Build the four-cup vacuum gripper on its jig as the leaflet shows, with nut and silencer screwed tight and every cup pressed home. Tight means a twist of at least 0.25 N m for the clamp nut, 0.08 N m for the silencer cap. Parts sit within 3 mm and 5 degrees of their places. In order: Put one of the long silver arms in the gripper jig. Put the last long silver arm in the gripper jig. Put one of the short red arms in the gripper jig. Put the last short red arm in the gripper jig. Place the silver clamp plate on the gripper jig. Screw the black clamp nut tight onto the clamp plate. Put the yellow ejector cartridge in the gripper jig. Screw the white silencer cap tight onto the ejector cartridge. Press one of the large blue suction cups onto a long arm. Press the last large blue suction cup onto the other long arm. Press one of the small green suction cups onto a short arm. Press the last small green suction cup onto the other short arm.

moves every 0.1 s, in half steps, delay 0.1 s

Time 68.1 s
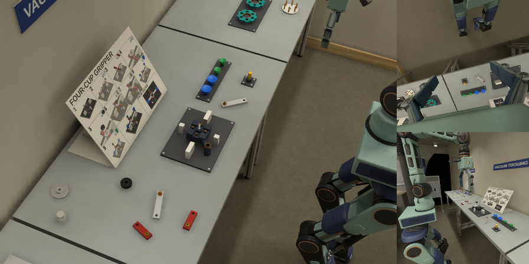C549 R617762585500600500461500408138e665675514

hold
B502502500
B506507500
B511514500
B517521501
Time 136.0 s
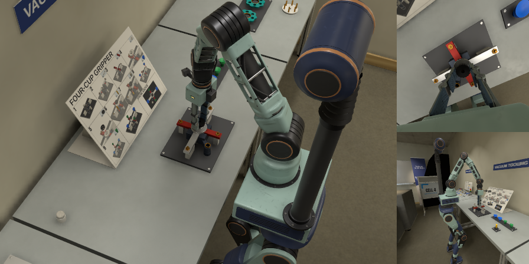C549 R512829546500600500559500581037e522689495

R500498500502452499500
R500500500502416499500
R500502500502400499500
R502500499499398498500
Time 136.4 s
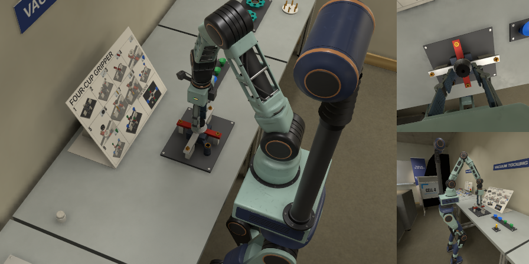C549 R512829546500600501509499600052e526687497

R502500499499396498500
R500500500499396498500
R500500500499398498500
R500500500497398500500
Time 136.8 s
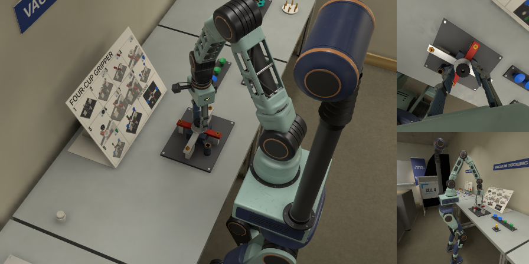C549 R512829546501600501443500582052e531686501

R500500500498398501500
R501500502500398500500
R500500500499398498500
R500500500499398498500
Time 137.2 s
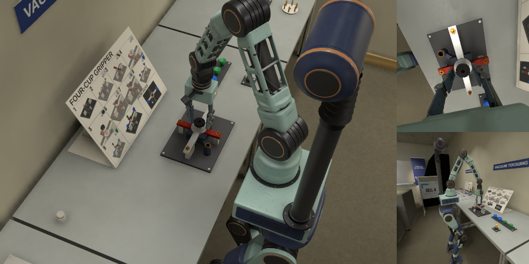C549 R512829546501600501400501509052e536685505

R500500500499398498500
R500500500497398500500
R500500500498396501500
R500500500500398500500
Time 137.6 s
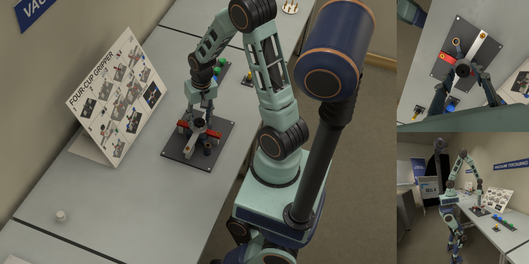C549 R512829546501600501417501445052e540685508

R500500500500398500500
R500500500499398498500
R502500499499398498500
R500500500500396500500
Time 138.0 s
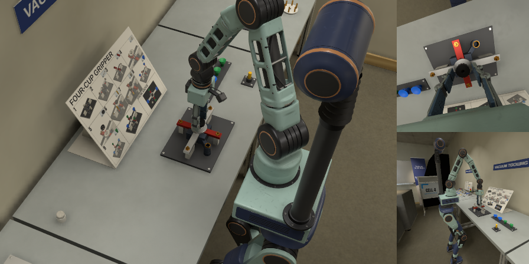C549 R513829546501600501480501402052e545685512

R500500500500398500500
R500500500499398498500
R502500499499398498500
R500500500498398501500
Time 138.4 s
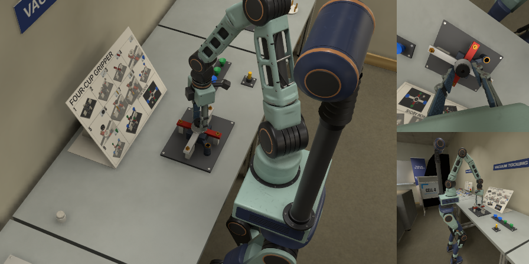C549 R513829546501600501555500416052e549686515

R500500500498398501500e532506522
R500500500500406500500
R500500500500440500500
hold
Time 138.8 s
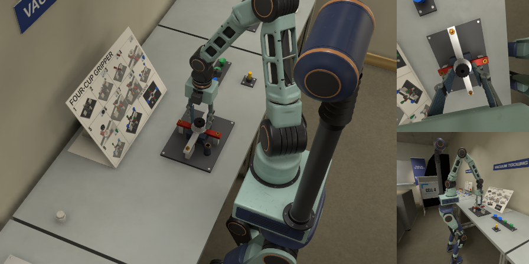C549 R513829546501600501596500473052e554687519

R500500500500498500500
hold
R500500500500500500460
R500500500500502500460
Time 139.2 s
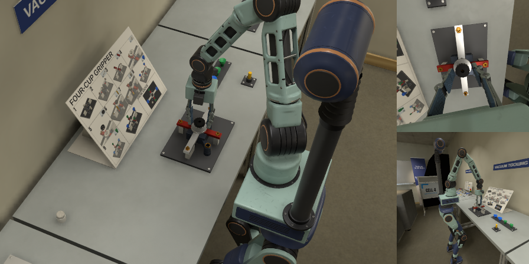C549 R513829546501600501597500477047e555687519

R500500500500504500460
R500500500500506500460
R500500500500514500500
R500500500500548500500
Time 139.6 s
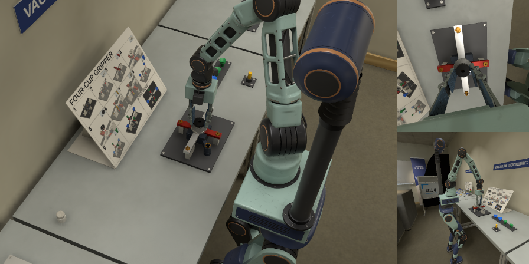C549 R513829546500600501596500471038e554687519

R500500500500584500500
R500500500500600500500
R503500500500602500500
R503500500500602500500
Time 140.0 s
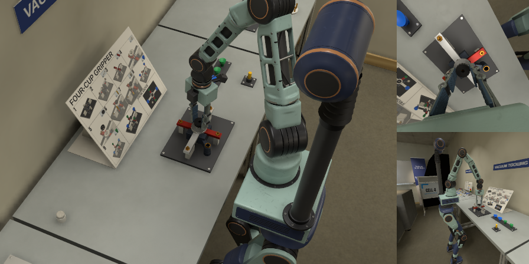C549 R513829546500600500547500412038e549686515

R502500499502604499500
R502500499502604499500
R502500499501602502500
R502500499503602500500
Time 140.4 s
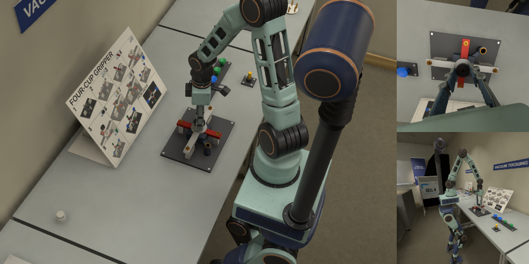C549 R512829547500600500480500402038e545685512

R502500499502602499500
R502500499502602499500
R502500499502604499500
R502500499502602499500
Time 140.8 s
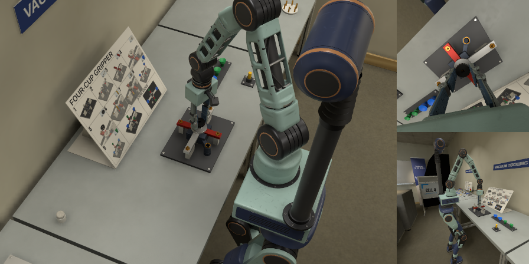C549 R512829546500600501412500452038e540685508

R502500499502602499500
R502500499502604499500e483500486
R502500499502602499500
R502500499502602499500
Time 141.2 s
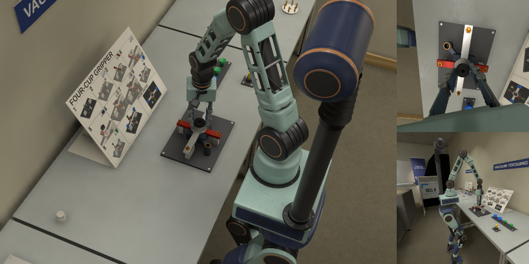C549 R512829546500600501402500519038e536685505

R500500500500602500500
R500498500500602500500
R500498500503602500500
R500498500503602500500
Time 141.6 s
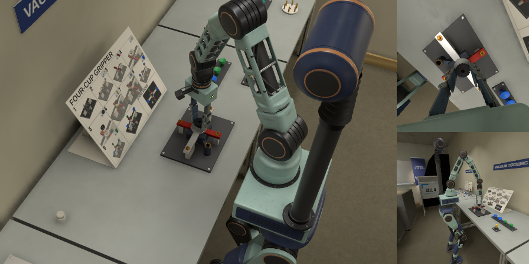C549 R512829546501600500451500587038e531686501

R500498500503602500500
R500498500503602500500
R500498500503602500500
R500498500503602500500
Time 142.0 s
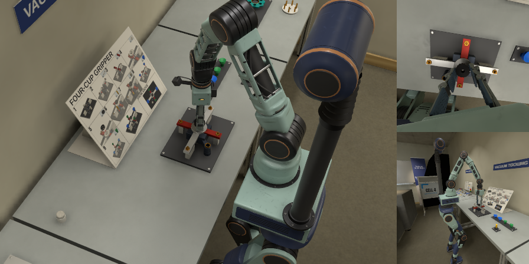C549 R512829546500600499526501596038e525688497

R500498500503596500500
R500498500504560499500
hold
hold
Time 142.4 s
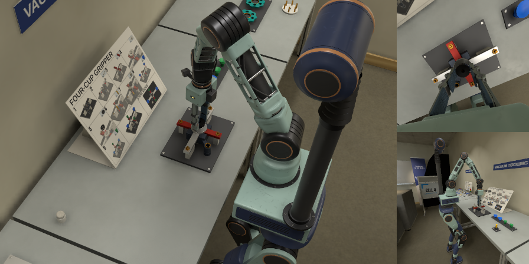C549 R512829546500600499559500581038e522689494

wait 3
R500496500
hold
hold
R500496500502498499514
R500496500502488499500
R500496500502452499500
